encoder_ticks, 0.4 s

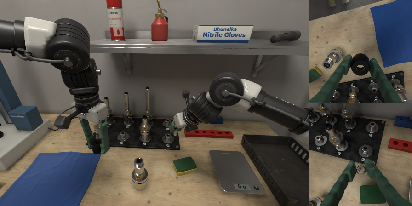R joints 110 19 -73 88 -72 -33 -57, 739 -50 1088, 60 26 -76, 40 -92 1, 21. L joints 153 26 -119 101 -72 30 138, 560 221 1134, 0 0 -100, 39 92 0, 41. Torso joints 468. Camera 205 7 1490, 88 6 -46, 7 -100 0
3302,2270,1222,3048,1231,1675,1396,21,3791,2342,689,3195,1227,2386,3618,41,468

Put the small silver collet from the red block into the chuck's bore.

3409,2228,1112,3169,1236,1747,1545,0,3792,2342,690,3195,1227,2387,3618,32,468
